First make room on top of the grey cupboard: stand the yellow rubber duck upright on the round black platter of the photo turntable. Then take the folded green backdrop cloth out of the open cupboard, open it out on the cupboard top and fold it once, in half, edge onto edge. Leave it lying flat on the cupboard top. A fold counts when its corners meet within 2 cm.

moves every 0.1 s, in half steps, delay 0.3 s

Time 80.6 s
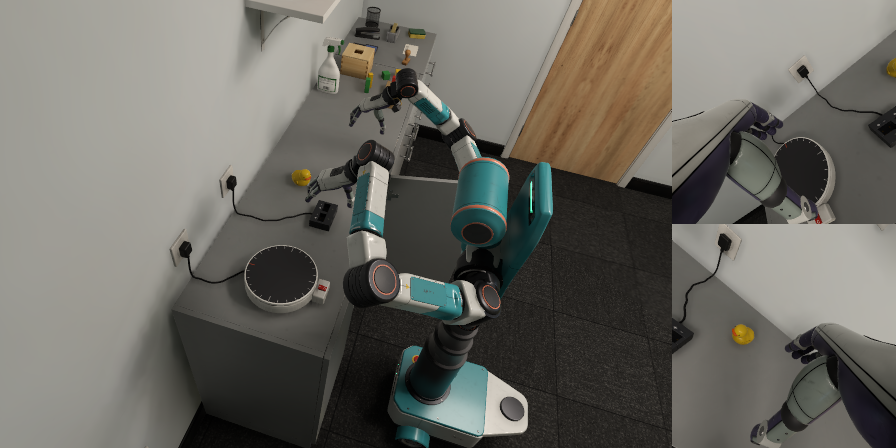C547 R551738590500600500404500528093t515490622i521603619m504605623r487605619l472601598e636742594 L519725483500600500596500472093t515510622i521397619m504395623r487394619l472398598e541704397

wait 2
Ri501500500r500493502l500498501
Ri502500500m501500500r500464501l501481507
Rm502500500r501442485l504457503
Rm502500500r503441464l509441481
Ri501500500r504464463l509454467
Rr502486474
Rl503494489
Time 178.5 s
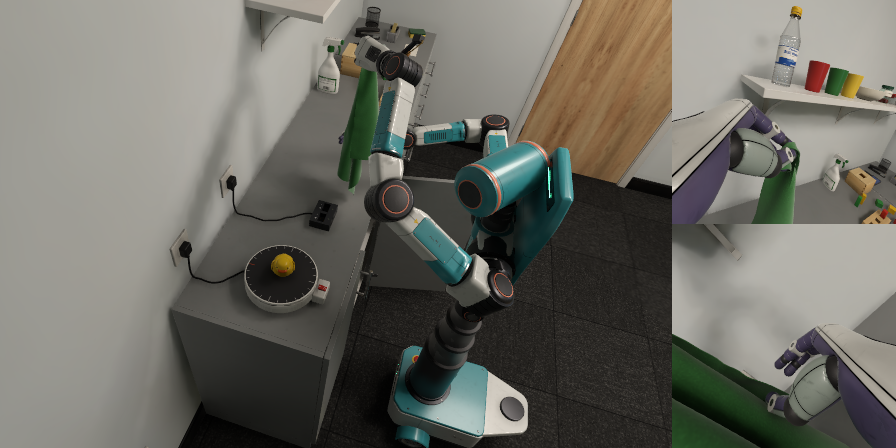C547 R533748578425510434434500575030t515525622i524570623m506570623r491531578l481533570e665733591 L542651559517552584589529464000t518449621i522439622m505458621r488452619l472450606e551686445

R495496497500504503500
R492498494500508500500
R489500495501510498500
R489500495501510498500
R487500494500514500500
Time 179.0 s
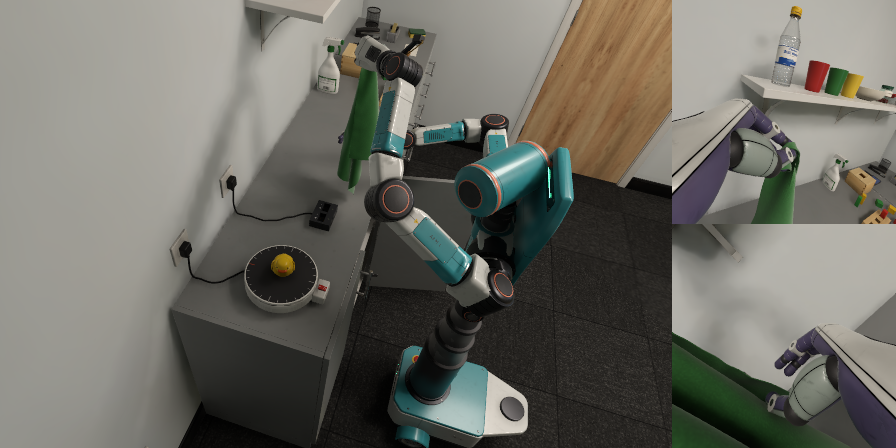C547 R532747578424509436435499576030t515525622i524570623m506570623r491531578l481533570e665733591 L542651559517552584589529464000t518449621i522439622m505458621r488452619l472450606e551686445

R483500493500516500500
R486500495501512498500
R495500497
hold
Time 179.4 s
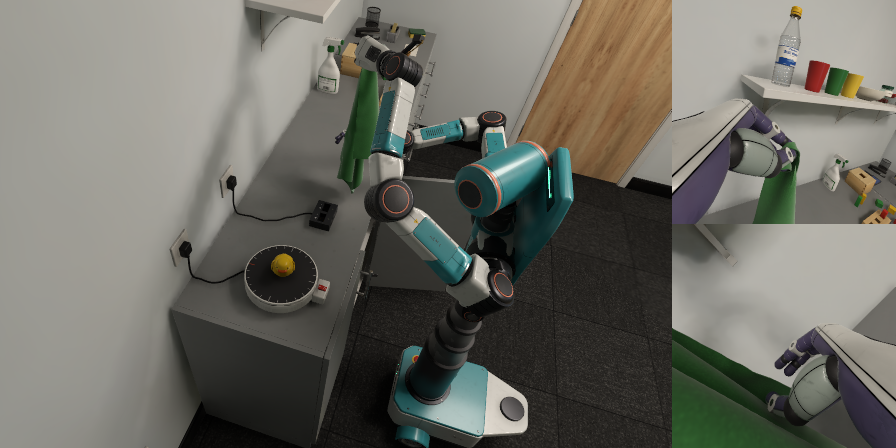C547 R529748577418510443443500582030t515525622i524570623m506570623r491531578l481533570e662730592 L542651559517552584589529464000t518449621i522439622m505458621r488452619l472450606e551686445

hold
hold
hold
hold
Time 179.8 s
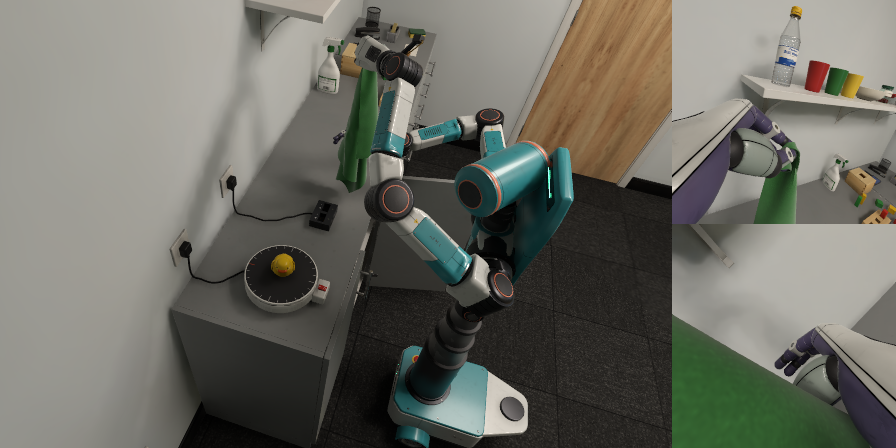C547 R528748577416511446446500584030t515525622i524570623m506570623r491531578l481533570e659728592 L542651559517552584589529464000t518449621i522439622m505458621r488452619l472450606e551686445

hold
hold
R498498499t500503500i500498500m500499500
R497498498t500506500i500495500m500495500
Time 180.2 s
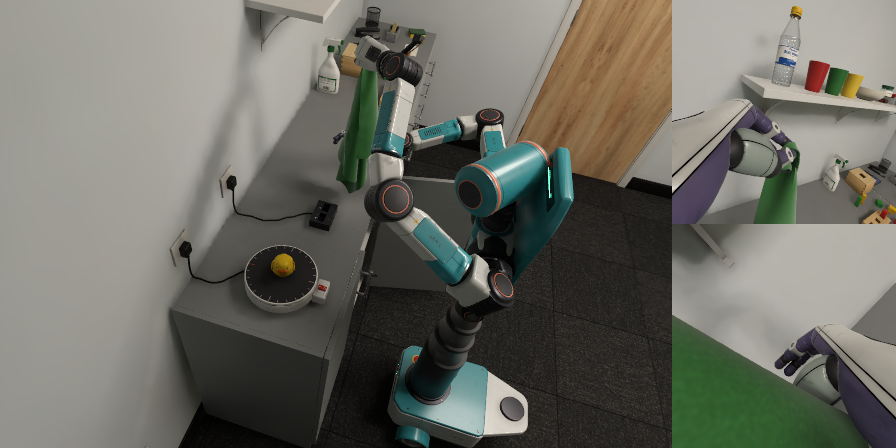C547 R528748577416511446446500584030t515525622i524570623m506570623r491531578l481533570e659728592 L542651559517552584589529464000t518449621i522439622m505458621r488452619l472450606e551686445

R496500495t500506500i500494500
R496500495t500505500i500494500m500495500
Rt500505500i500494499m500495500
Rt500504500i500495499m500495500
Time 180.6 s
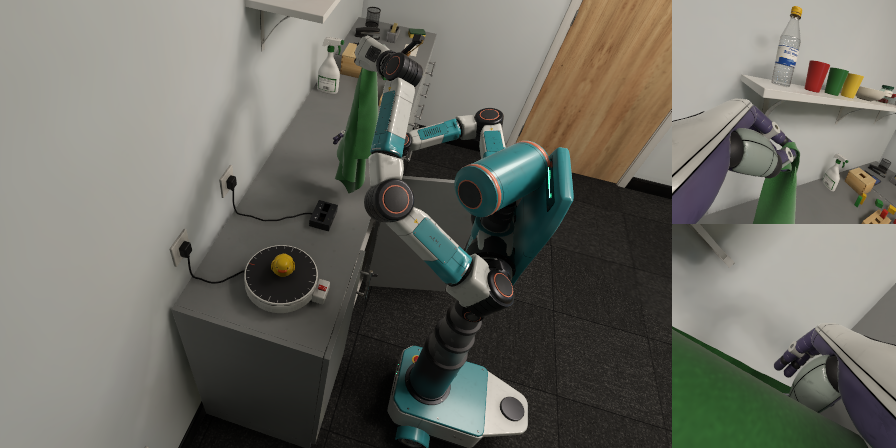C547 R527748576416511446446500584023t515529622i524567623m506567623r491531578l481533570e659728592 L542651559517552584589529464000t518449621i522439622m505458621r488452619l472450606e551686445

Rt500504500i500496499m500495500
Rt500504500i500499500m500495500
Rt500504500m500495500
Rt500505500m500495500
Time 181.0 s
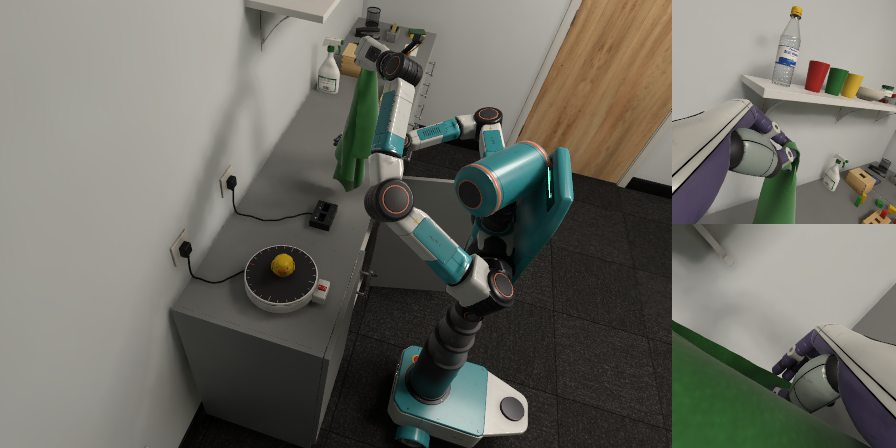C547 R527748576416511446446500584011t515535622i524560622m506561623r491531578l481533570e658727593 L542651559517552584589529464000t518449621i522439622m505458621r488452619l472450606e551686445

Rt500505500i500497499m500495500
Rt500505500i500495499m500495500
Rt500505500i500497499m500495500
Rt500506499i500502500m500494499
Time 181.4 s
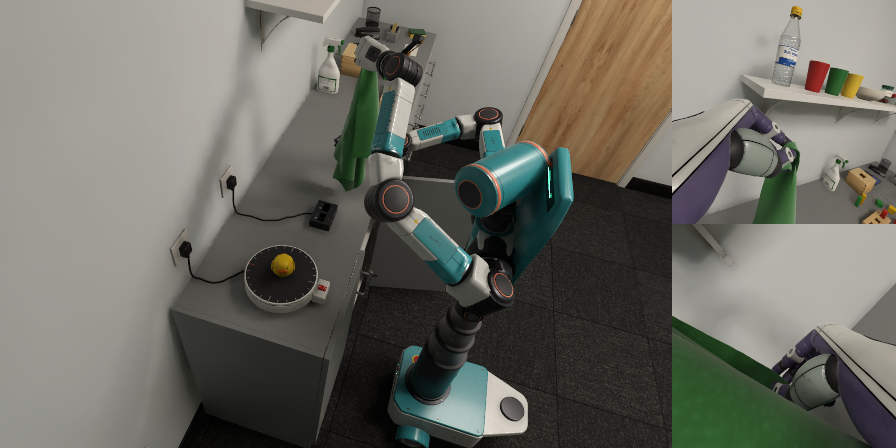C547 R527748576416511446446500584003t515539622i524559622m506555623r491531578l481533570e658727593 L542651559517552584589529464000t518449621i522439622m505458621r488452619l472450606e551686445

Rt500507499i500499500m500494499
Rt500505499i500496499
Rt499503498m499496498
Ri500495498
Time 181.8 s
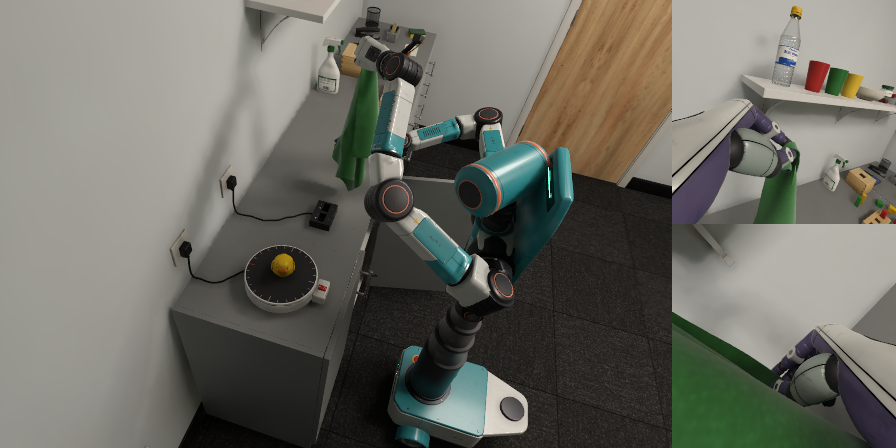C547 R527748576416511446446500584000t515541624i524557622m507552624r491531578l481533570e658727593 L542651559517552584589529464000t518449621i522439622m505458621r488452619l472450606e551686445

Rt499505498i499497499m499495498
Rt502523490i497492497m498487494r500499498l501499499
Rt505537479i495485494m497479488r500499496l501499496
Rt507545468i494480490m495475483r500499496l502499496
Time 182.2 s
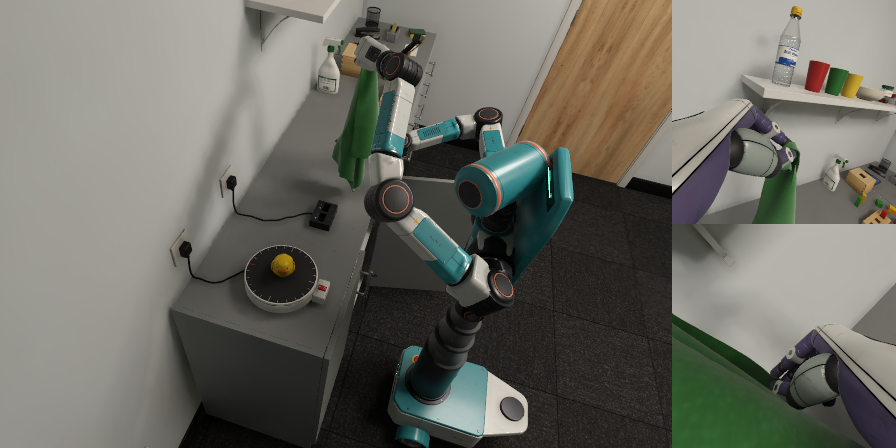C547 R527748576416511446446500584000t515540624i525553621m506552624r491531578l481533570e658727593 L542651559517552584589529464000t518449621i522439622m505458621r488452619l472450606e551686445

Rr500499496l502500496
Rt507545468r500499496l502500496
Rm496476484r500499496l501500496
Rr500499496l501499496
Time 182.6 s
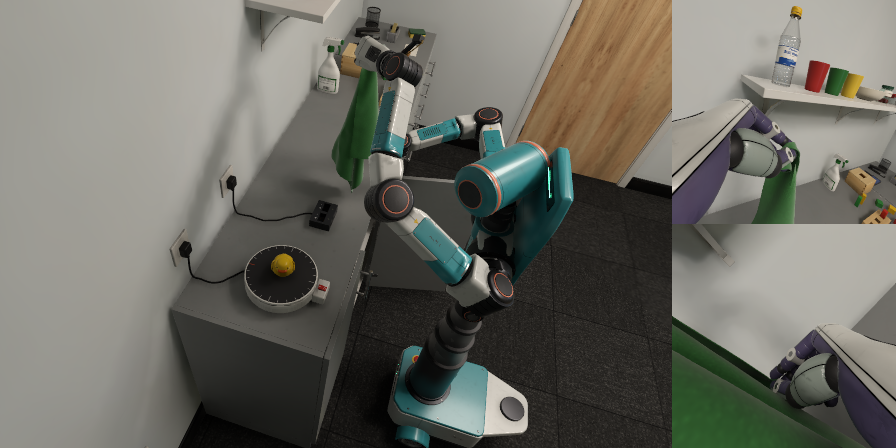C547 R527748576416511446446500584000t515542623i524551620m507550624r492530575l483531566e658727593 L542651559517552584589529464000t518449621i522439622m505458621r488452619l472450606e551686445

Rr500499496l500499496
Rr500499496l500500496
Rr500499496
Ri494480490r500500496
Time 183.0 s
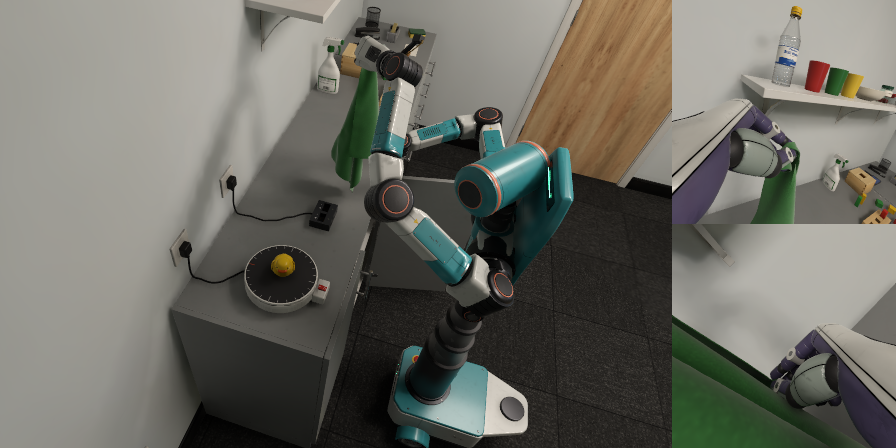C547 R527748576416511446446500584000t515542623i524551620m506550624r492529571l483531562e658727593 L542651559517552584589529464000t518449621i522439622m505458621r488452619l472450606e551686445

hold
Rr500500497
Rr500500497l501500500
hold
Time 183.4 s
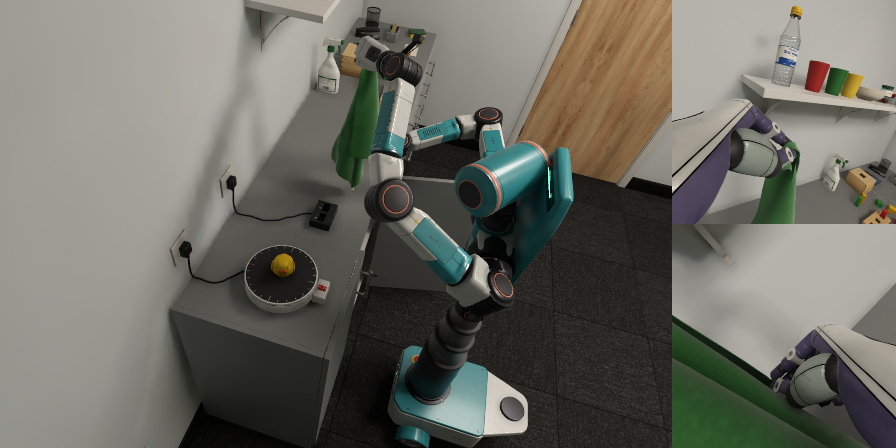C547 R527748576416511446446500584000t515542623i524551620m506550624r492528566l483531557e658727593 L542651559517552584589529464000t518449621i522439622m505458621r488452619l472450606e551686445

Rr500501498
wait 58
R512496518499498502500
R526492536499494502500
R535490547499492502500
R539490552498490503500
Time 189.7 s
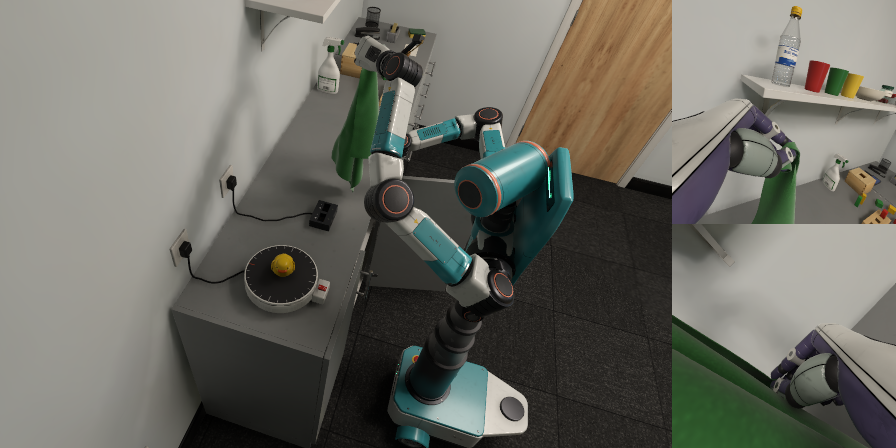C547 R527748576416511446446500584000t515542623i523551620m506549624r492529564l483531556e658727593 L542651559517552584589529464000t518449621i522439622m505458621r488452619l472450606e551686445

R540492555498490503500
R538492554499490502500
R539492552499490502500e524558483
R539492552498490503500e516548484
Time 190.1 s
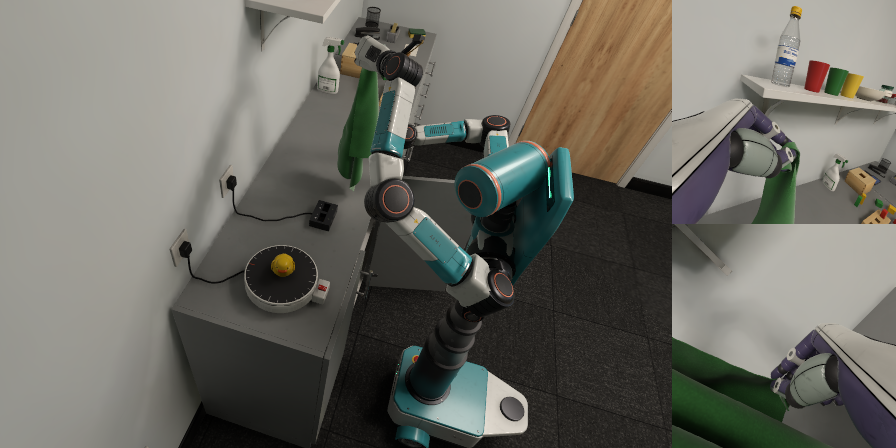C547 R533746584419509442442500582000t515542623i523551620m506549624r492529564l483531556e667735591 L542651559517552584589529464000t518449621i522439622m505458621r488452619l472450606e551686445

R539490552498490503500e508546486
R538490551499492502500e502544487
R530492541499494502500e497536490
R522494528499494502500e493522495
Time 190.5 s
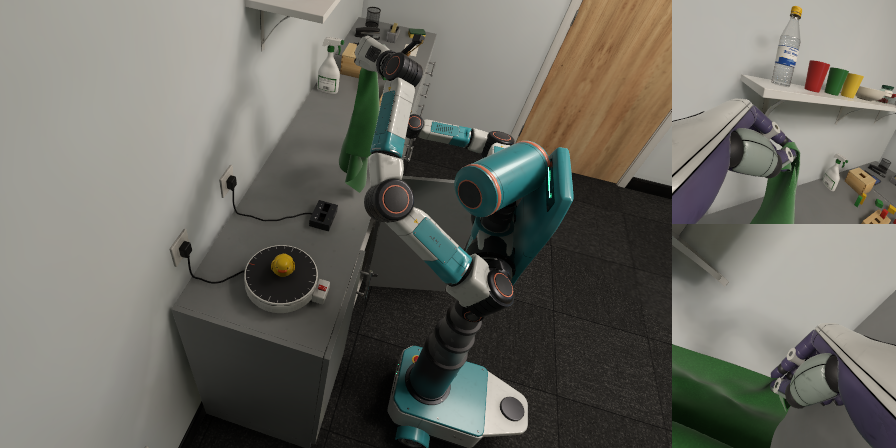C547 R543745598424506436435500576000t515542623i523551620m506549624r492529564l483531556e673749587 L542651559517552584589529464000t518449621i522439622m505458621r488452619l472450606e551686445

R511496515
R504498505
hold
hold
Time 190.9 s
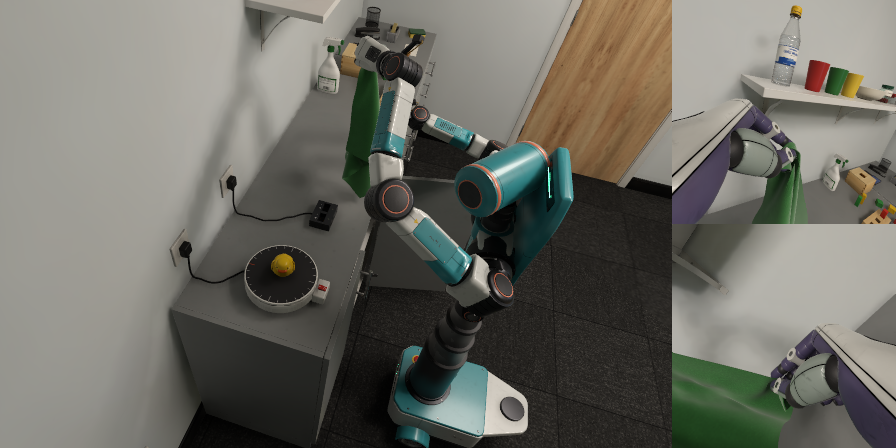C547 R550743606427505431431500573000t515542623i523551620m506549624r492529564l483531556e673756585 L542652559517552584589529464000t518449621i522439622m505458621r488452619l472450606e551686445

hold
hold
hold
hold
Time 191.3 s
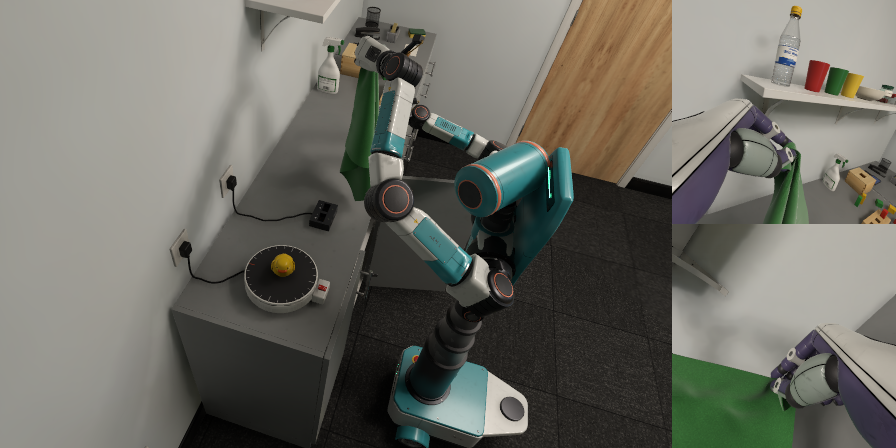C547 R550743607428505431431500572000t515542623i523551620m506549624r492529564l483531556e673756585 L542651559517552584589529464000t518449621i522439622m505458621r488452619l472450606e551686445

hold
hold
hold
hold
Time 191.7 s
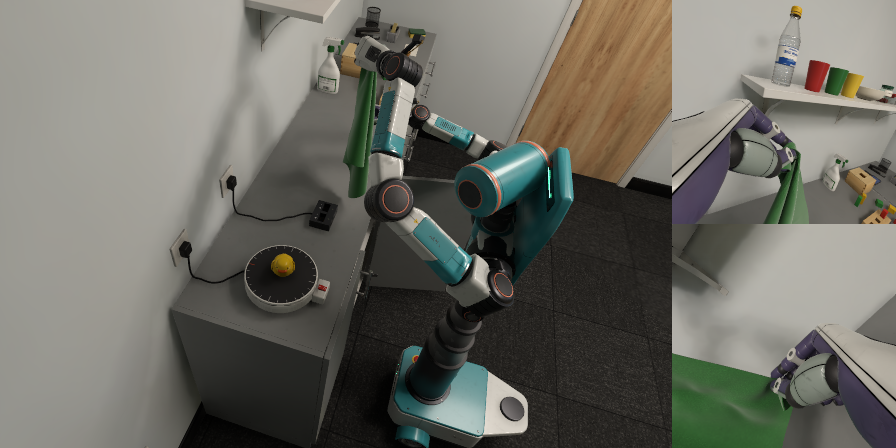C547 R550743607428505431431500572000t515542623i523551620m506549624r492529564l483531556e673756585 L542651559517552584589529464000t518449621i522439622m505458621r488452619l472450606e551686445

hold
hold
hold
hold
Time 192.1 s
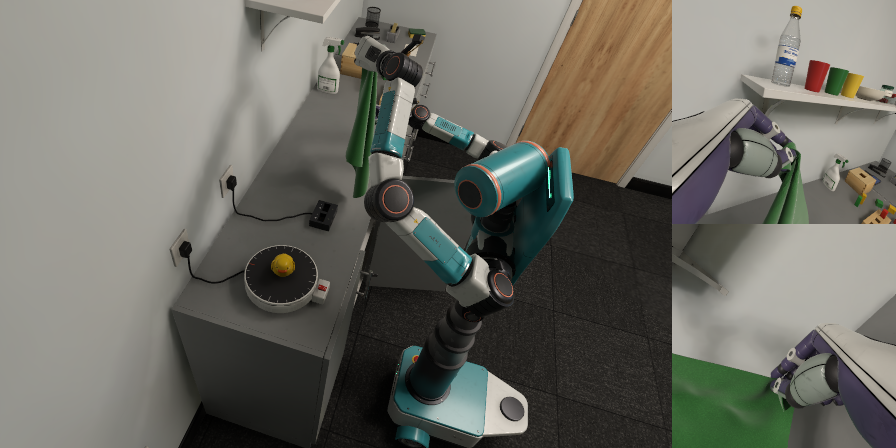C547 R550743607428505431431500572000t515542623i523551620m506549624r492529564l483531556e673756585 L542651559517552584589529464000t518449621i522439622m505458621r488452619l472450606e551686445

hold
hold
hold
hold
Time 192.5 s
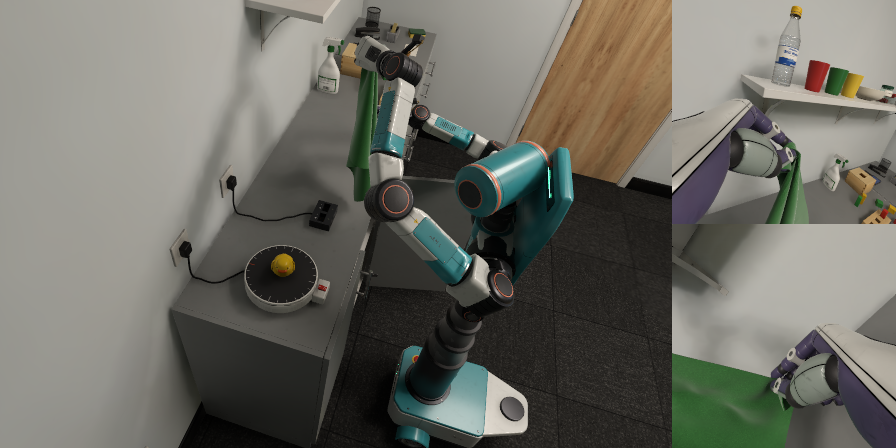C547 R550743607428505431431500572000t515542623i523551620m506549624r492529564l483531556e673756585 L542651559517552584589529464000t518449621i522439622m505458621r488452619l472450606e551686445

hold
hold
hold
hold
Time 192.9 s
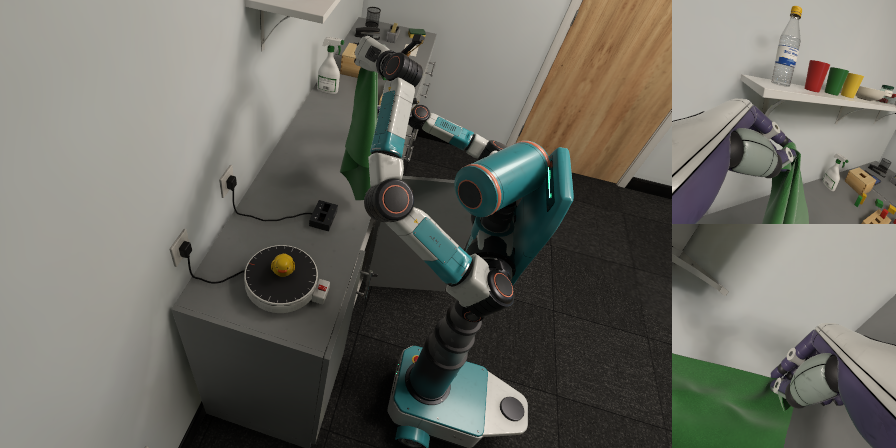C547 R550743607428505431431500572000t515542623i523551620m506549624r492529564l483531556e673756585 L542651559517552584589529464000t518449621i522439622m505458621r488452619l472450606e551686445

hold
hold
hold
hold
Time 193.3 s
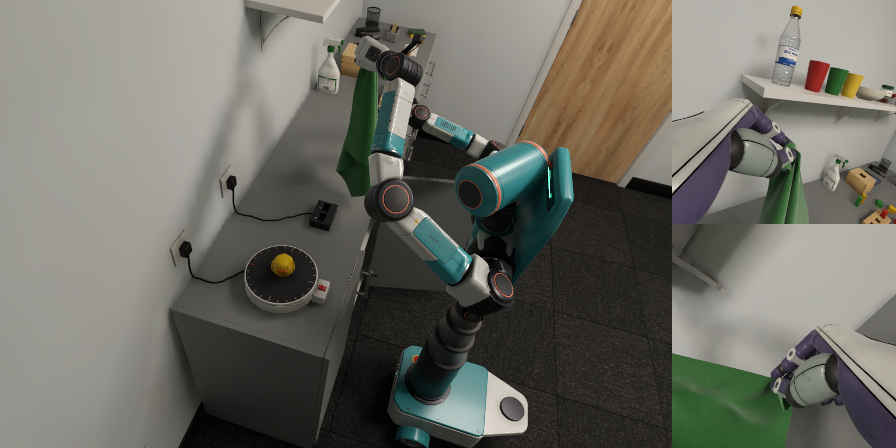C547 R550743607428505431431500572000t515542623i523551620m506549624r492529564l483531556e673756585 L542651559517552584589529464000t518449621i522439622m505458621r488452619l472450606e551686445

hold
hold
hold
hold
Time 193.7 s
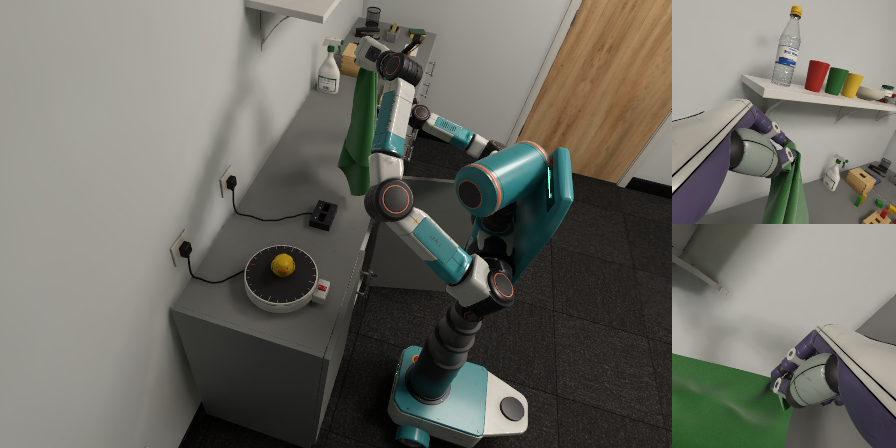C547 R550743607428505431431500572000t515542623i523551620m506549624r492529564l483531556e673756585 L542651559517552584589529464000t518449621i522439622m505458621r488452619l472450606e551686445

hold
hold
hold
hold
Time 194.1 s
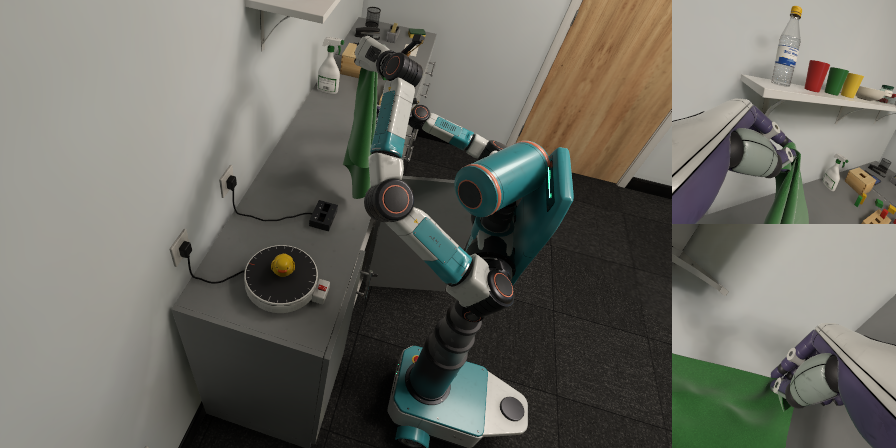C547 R550743607428505431431500572000t515542623i523551620m506549624r492529564l483531556e673756585 L542651559517552584589529464000t518449621i522439622m505458621r488452619l472450606e551686445

R505490506508496499500 L502500497498500503500
R511480512518494498500 L504502498495500507500e505488493
R516470519527492500500 L506502499494500508500e507482490
R519464521533490499500 L507504497494502508500e505484489
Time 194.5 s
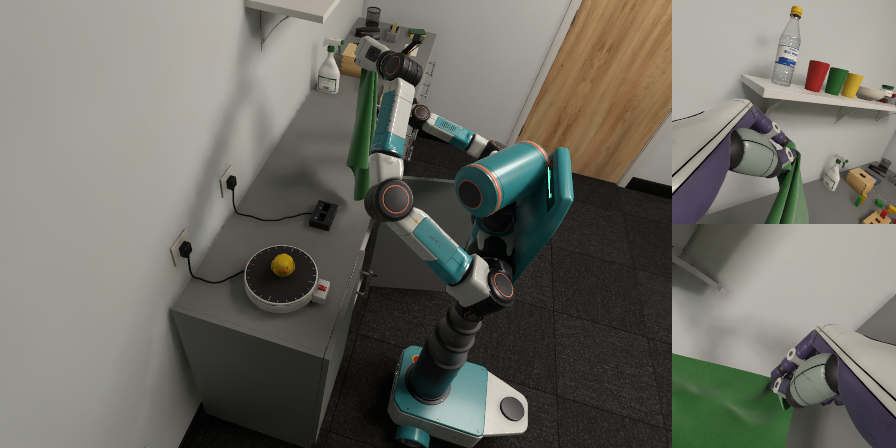C547 R550743607428505431431500572000t515542623i523552620m506549624r492529564l483531556e673756585 L542651559517552584589529464000t518449621i522439622m505458621r488452619l472450606e551686445

R518462523536490498500 L507506497493502510500
R517462522536490498500 L504506498493500510500e507486490
R518462523534490497500 L506504499493500510500
R519462521534490497500 L507504497493502510500e508484489
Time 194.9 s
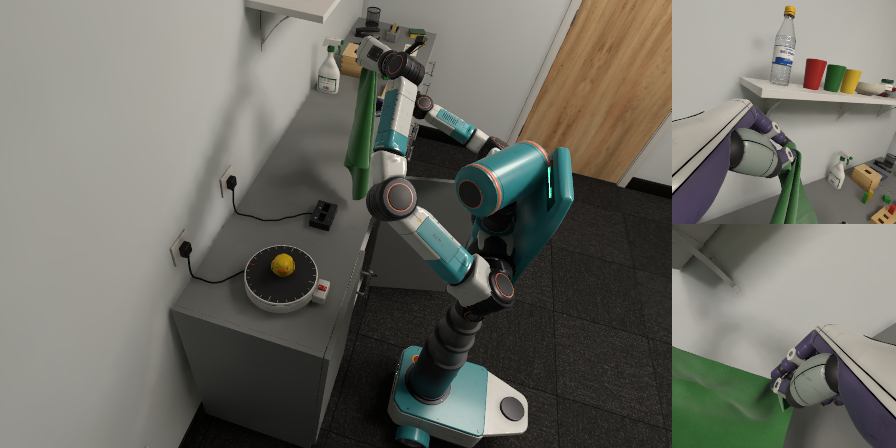C547 R553738611432519429427487567000t516542623i523551620m506549623r492529564l483531556e671752586 L543652558514556582587533462000t518449621i522439622m505458621r488452619l472450606e552683443

R518462520536490498500 L507506497493502510500
R518462520536490498500 L505506496495502511500
R519464521536490498500 L507506497493500510500
R519464521534490497500 L506508499492500511500
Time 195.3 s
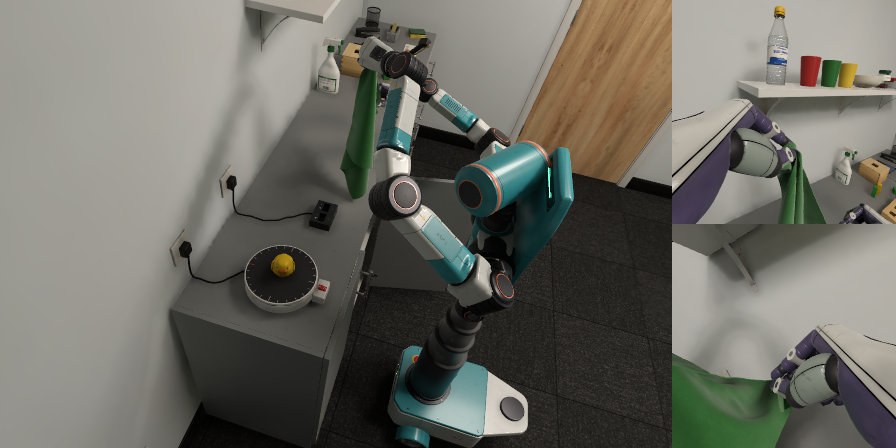C547 R557730616438539432422472556000t516542623i523551620m506549624r492529564l483531556e668745589 L544654558511561578584537460000t518449621i522439622m505458621r488452619l472450606e554680442

R519464521534490497500 L508508499492502511500
R518464520537492497500 L508510499493500510500
R518460523537494497500 L507512497494500513500
R522458525536496498500 L508514499492500514500
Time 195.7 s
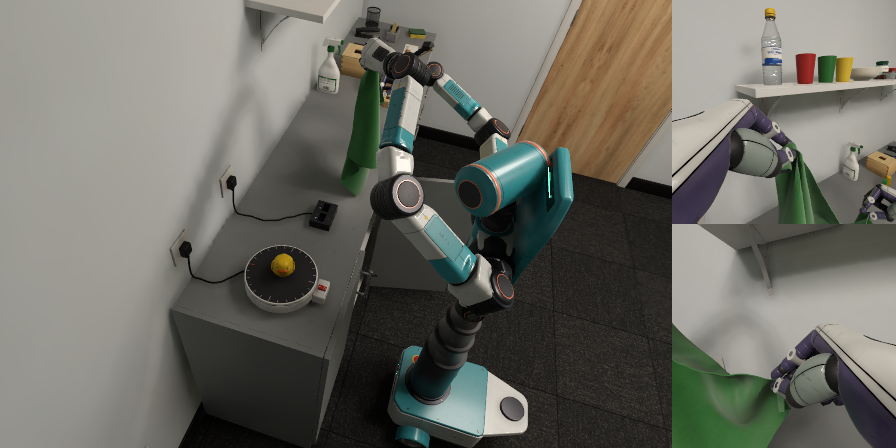C547 R562723622444558441417461540000t516542623i523552620m506549623r492529564l483531556e665736591 L545656558506566575580542457000t518449621i522439623m505458621r488452619l472450606e554679441

R524458529536502498500 L510520497490500515500
R524456532534508497500 L514528498488500516500
R526456533534514497500 L516538499488498521500
R526456536530520499500 L517548497487496525500
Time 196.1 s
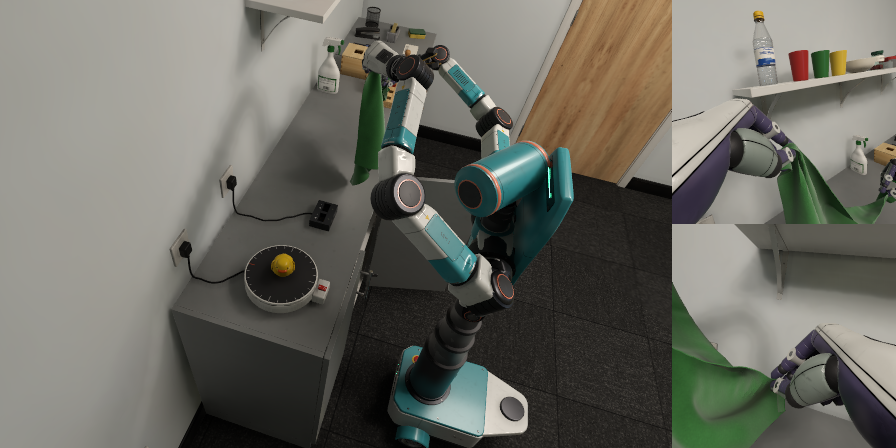C547 R566715627448573456415453524000t516542623i523552620m506549623r492529564l483531556e663725592 L546659557499570571576547454000t518449621i522439623m505458621r488452619l472450606e555678440

R525458537526524501500 L517554497486496527500
R523460536523528502500 L517558497486496524500e503492495
R521462532520530502500 L517560497486496524500e507490497
R521462532520530502500 L518558495486494524500
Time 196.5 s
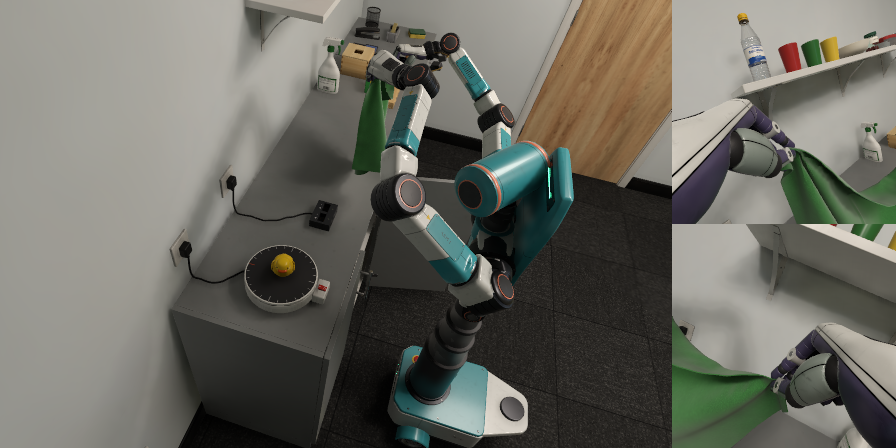C547 R572706636446582482416449521000t516542623i523552620m506548623r492529564l483531556e664722591 L549668557487576564568554451000t518449621i522439623m505458621r488452619l472450606e555678439

R520464534520530502500 L517558497487494522500
R520466534518530503500 L516558499488496524500
R515472528515524503500 L514546498489496519500
R510480517512516501500 L511530498492498511500
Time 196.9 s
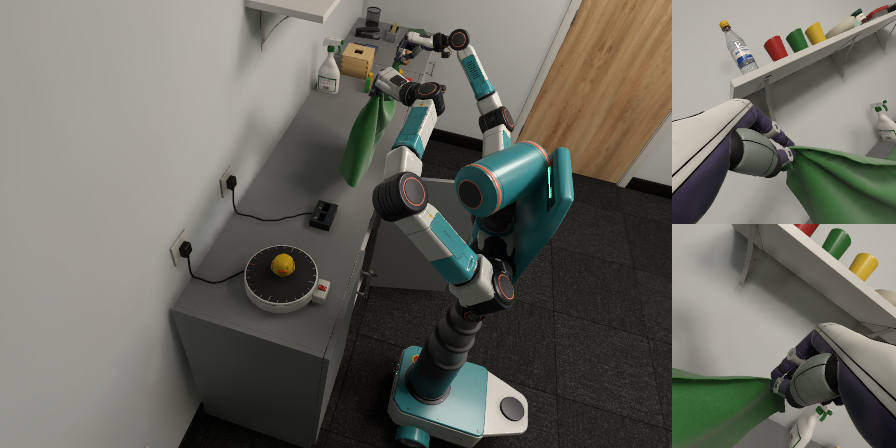C547 R577698645444582508423444530000t516542623i523552620m506549623r492529564l483531556e665725591 L552681556470578555559561447000t518448621i522438623m505458621r488452619l472450606e556676439

R505490506 L506514499
R502496501 L501504498499500502500
R500500500500502500500
hold
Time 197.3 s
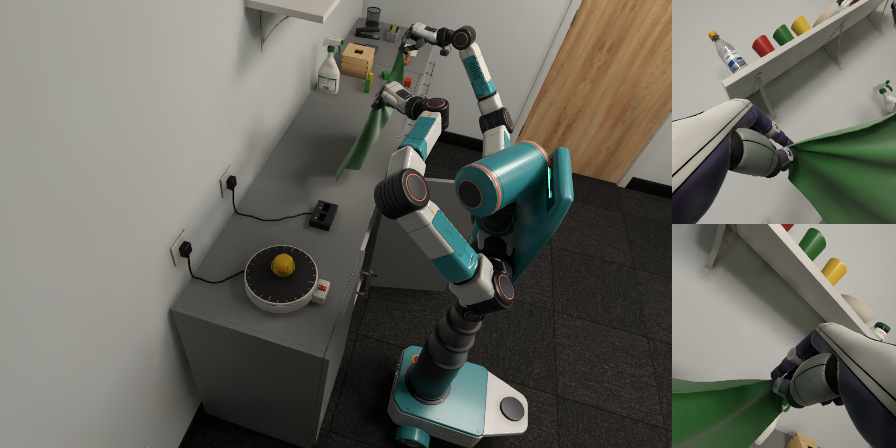C547 R580692652445579527429439536000t516542623i523552620m506549623r492529564l483531556e665725591 L554691555457577548552564444000t518448621i522438623m505457621r488452619l472450606e557676441

hold
hold
hold
R501498498
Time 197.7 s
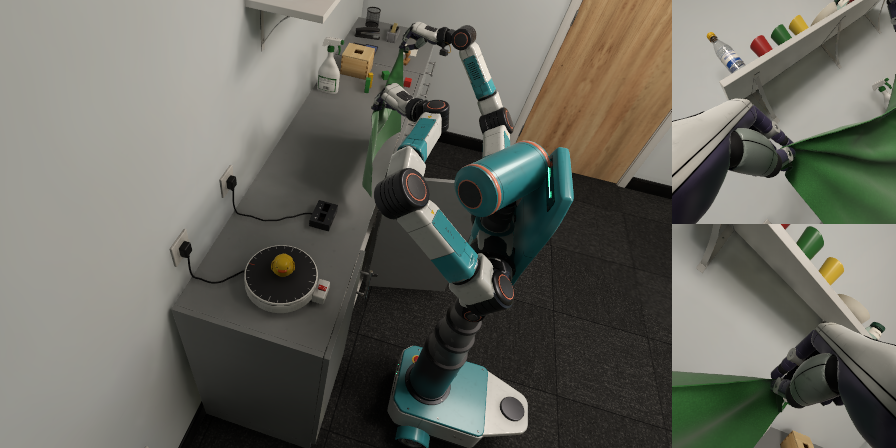C547 R580691652446579528430439537000t516542623i523552620m506549623r492529564l483531556e665725591 L554692555457577547551564443000t518448621i522438623m505457621r488452619l472450606e557677441

hold
hold
hold
E491501
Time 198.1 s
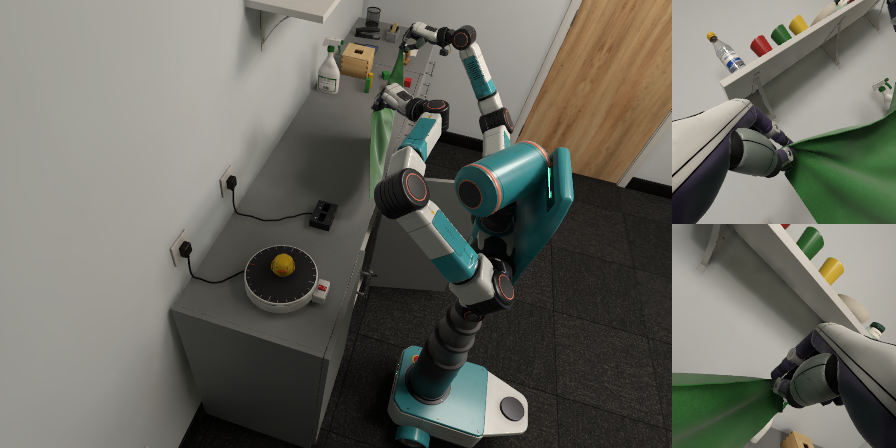C547 R580691652446579528430439537000t516542623i523552620m506549623r492529564l483531556e665725591 L554692555457577547552564443000t518448621i522438623m505457621r488452619l472450606e557676441

E471502
E450502
E444502
E458501
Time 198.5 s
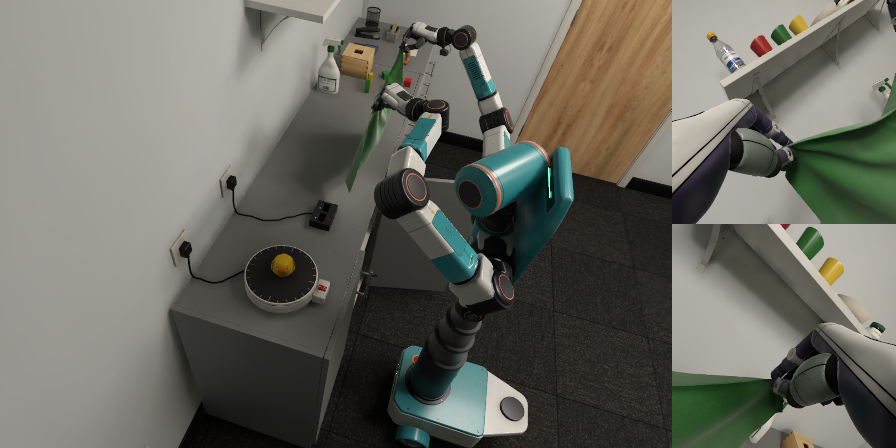C547 R580691652446579528430439537000t516542623i523552620m506549623r492529564l483531556e665725591 L554692555457577547552564443000t518448621i522438623m505457621r488452619l472450606e557676441

R501498498
hold
hold
hold
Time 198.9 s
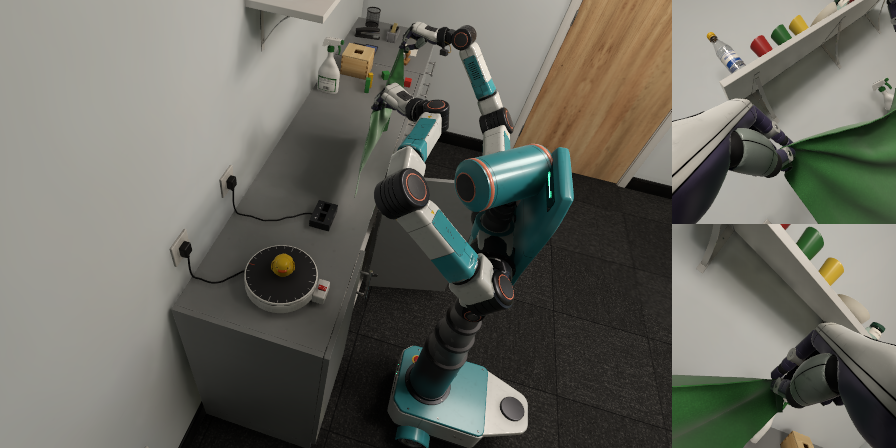C547 R580691652446579528430439537000t516542623i523552620m506549623r492529564l483531556e665725591 L554692555457577547552564443000t518448621i522438623m505457621r488452619l472450606e557676441

hold
hold
hold
hold
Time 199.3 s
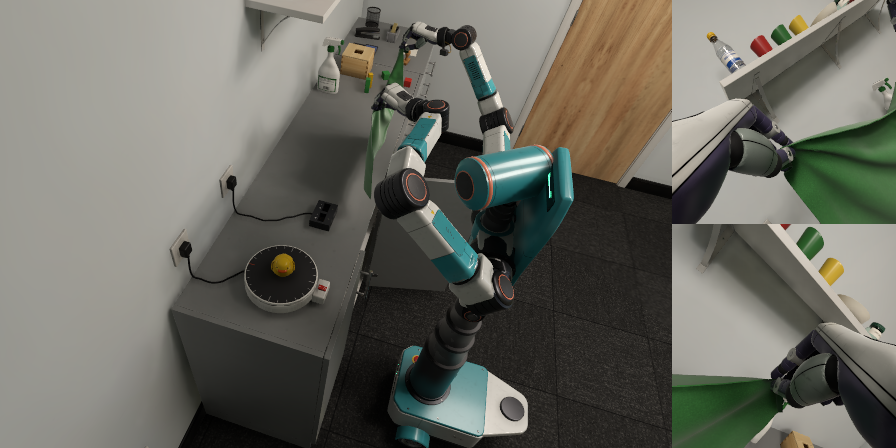C547 R580691652446579528430439537000t516542623i523552620m506549623r492529564l483531556e665725591 L554692555457577547552564443000t518448621i522438623m505457621r488452619l472450606e557676441

hold
hold
hold
hold
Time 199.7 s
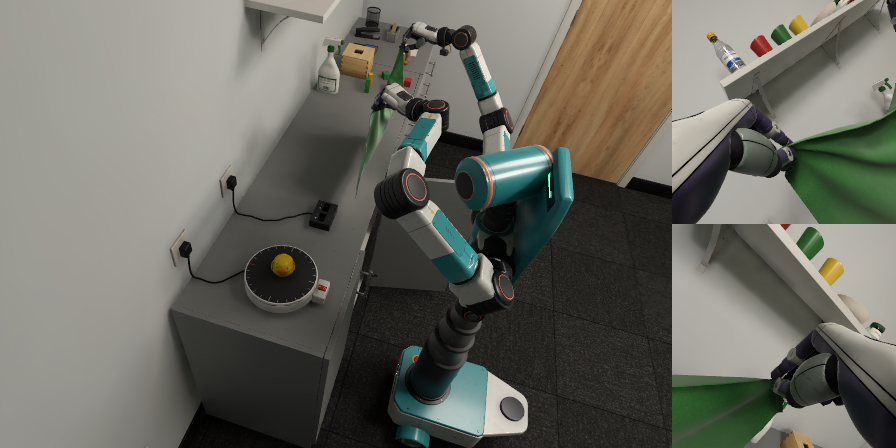C547 R580691652446579528430439537000t516542623i523552620m506549623r492529564l483531556e665725591 L554692555457577547552564443000t518448621i522438623m505457621r488452619l472450606e557676441

hold
hold
hold
hold
